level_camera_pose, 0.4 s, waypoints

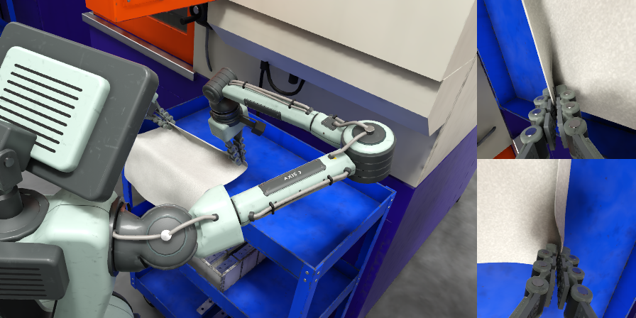R 62 647 877, 24 93 26, 63 -36 69, 2. L -135 653 1021, 47 73 50, -50 68 -54, 2. Camera 1450, 6 60 80, 100 -10 0
R515662469524593526563464569002 L466663505547573550450568446002

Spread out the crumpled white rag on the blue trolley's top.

R529668484529590531561457567005 L480669520550568554454573450000
